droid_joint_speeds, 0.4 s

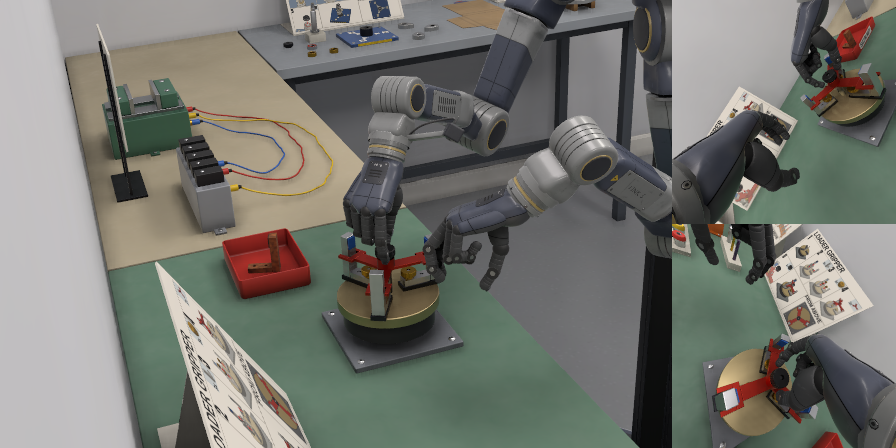R joints -18 37 -23 80 20 -77 -8, 496 112 1004, 0 0 -100, 64 77 0, 19, tips 5 23 124, 26 69 126, 6 45 70, -10 41 62, -21 41 56. L joints 82 11 -52 120 39 -85 -43, 431 297 1041, 25 6 -97, -89 42 -20, 46, tips 15 -16 125, 24 -77 125, 6 -77 125, -10 -40 66, -21 -39 59. Torso joints 704. Base. Camera 785 1346 1673, -15 -88 -44, -97 21 -8

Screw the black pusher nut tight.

[0.00, 0.00, 0.00, 0.00, 0.00, 0.00, 0.00, 1.00, 0.016, 0.031, -0.002, -0.010, -0.032, -0.005, 0.000, 0.000, 0.000, 0.000, 0.000, 0.000, 0.000, 0.000, 0.000, 0.00, 0.00, 0.00, 0.00, 0.00, 0.00, 0.00, 0.51, 0.000, 0.000, 0.000, 0.000, 0.000, 0.000, 0.000, 0.000, 0.000, 0.000, 0.000, 0.000, 0.000, 0.000, 0.000, 0.000, 0.000, 0.000, 0.000]
